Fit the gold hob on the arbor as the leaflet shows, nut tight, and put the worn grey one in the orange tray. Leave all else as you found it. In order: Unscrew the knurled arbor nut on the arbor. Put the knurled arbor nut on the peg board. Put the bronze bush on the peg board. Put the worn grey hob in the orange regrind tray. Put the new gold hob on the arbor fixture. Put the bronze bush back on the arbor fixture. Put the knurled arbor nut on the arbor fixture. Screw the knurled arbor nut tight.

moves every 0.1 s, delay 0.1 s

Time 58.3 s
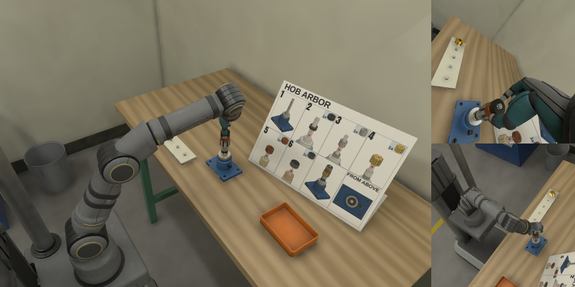C541 R513654444500600499508501600020t513517604i512561606m506537561e447632385

hold
R501500500500506500500
R501500500500518500500
R500500500500530500500
R499499500500537500500
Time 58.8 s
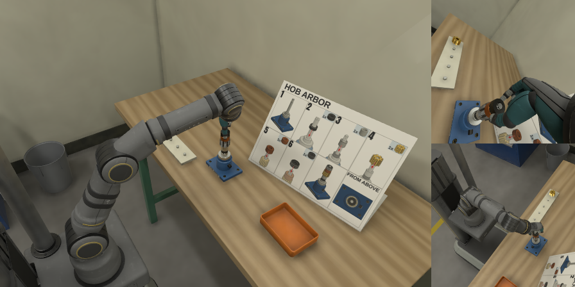C541 R514654444500600499515501599019t512518605i512561606m506537562e445631385

R500499499500539500500
R500499499500540500500
R500500500500540500500
R500500500500540500500
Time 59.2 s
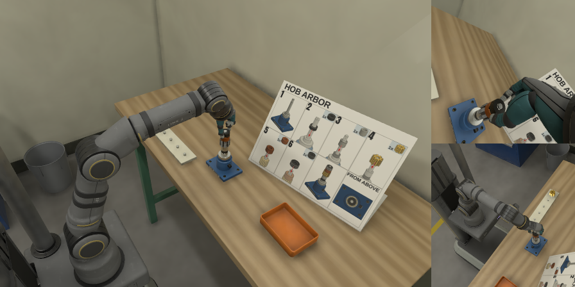C541 R514654443499600499556502583019t512518605i512561606m506537562e435627383

R501500501500540500500
R501499500500534499500
R501499500500522499500
hold
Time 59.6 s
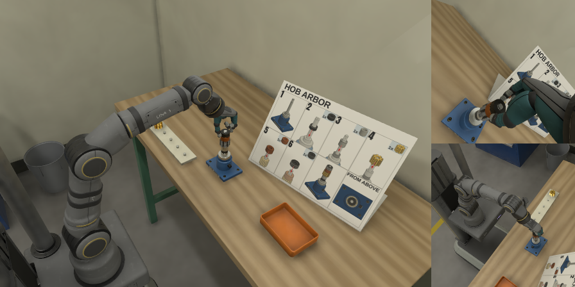C541 R514654443498600499586502550019t512518605i512561606m506537562e431626383

hold
hold
R500500500
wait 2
Rt500507500i500494500
hold
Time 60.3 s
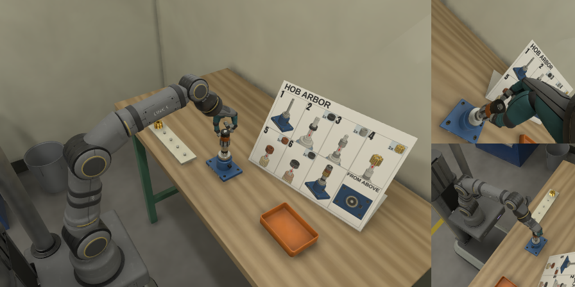C541 R513654443499600500590501543019t512518605i512561606m506537562e431626383

Ri500494500
Rt501505499i501496499
Rt501510497i501491497m500500499
R501500500t501515496i502486496m500500497
Rt501516496i502485496
Rt501515496i502486496m500500497
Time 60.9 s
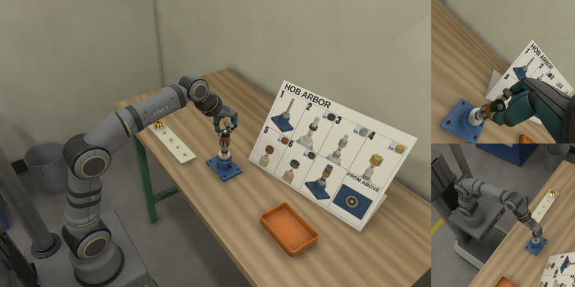C541 R513654443499600500590501543013t513521605i512558605m506537561e431626383

Rm500500497
hold
Rm500500497
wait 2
Rm500500498
hold
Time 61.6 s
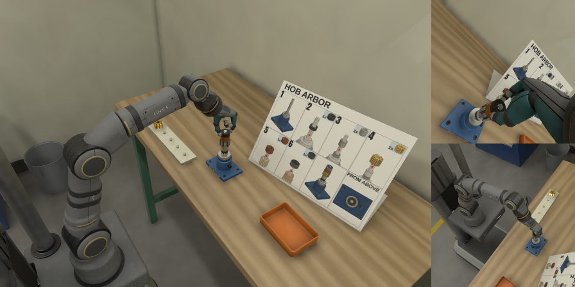C541 R513654443499600500590501543013t513521605i512557605m506537555e431626383

hold
R501499500500497500500m500501498
R501499500500491500500
R501499500500485500500
R501500500500484500500
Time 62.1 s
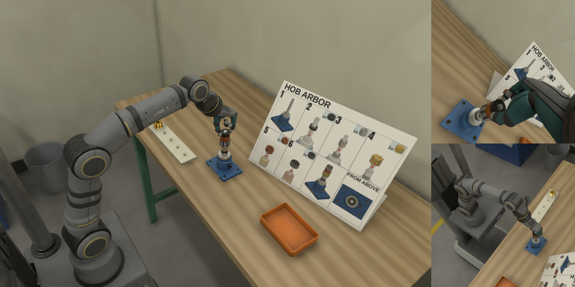C541 R513654443499600499588501547014t513521605i512557605m506538553e431626383

hold
hold
hold
hold
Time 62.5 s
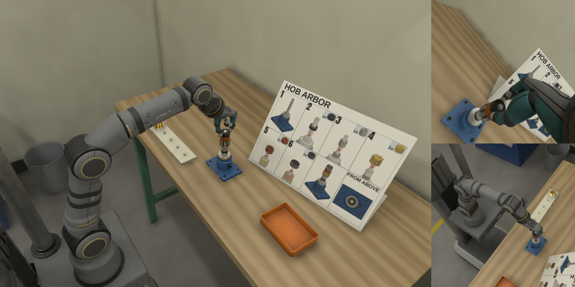C541 R514654443499600499582501557014t513521605i512557605m506538552e431626382

hold
hold
R501499500
hold
R501498500
hold
R501497500
R501500500
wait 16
Rt501511497i502491498
Rt500503499i500497499
Rt500499500i500501500
Rt500499500i500501500
Rt500499500i500502500
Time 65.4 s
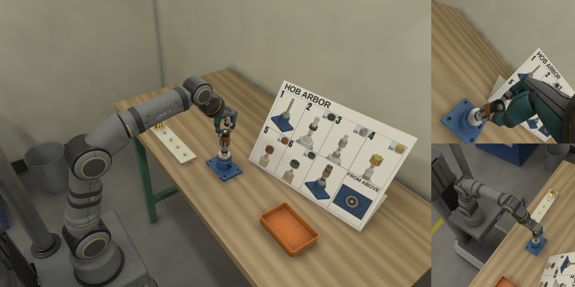C541 R514654443499600499582501557017t513518605i512558605m506538552e431626382

Rt500498500i500503500
Rt500498500
Rt500498500i500501500
Rm500499503
Rt500500499m500499505
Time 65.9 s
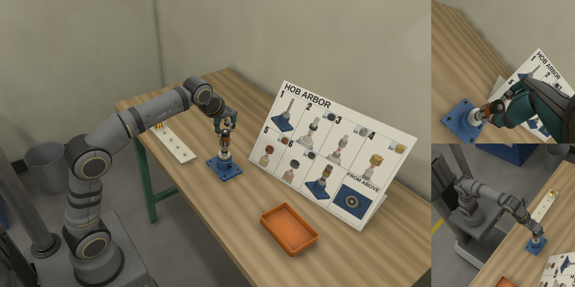C541 R514654443499600499582501557020t513516605i512561605m506538552e431626382

Rt500501500
Rm500500505
Ri500501500m500500505
hold
